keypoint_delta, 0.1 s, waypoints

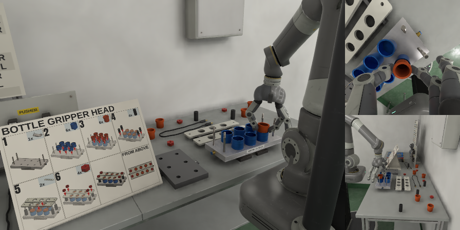R 347 419 935, -7 100 3, 95 7 -29, 33, tips 0 -31 176, 30 94 176, 0 26 176, -30 94 176. Base. Camera 524, -1 36 93, 100 4 0

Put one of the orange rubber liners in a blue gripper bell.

R498508500517501497486498506t500508498i500499500m500490498r500500500
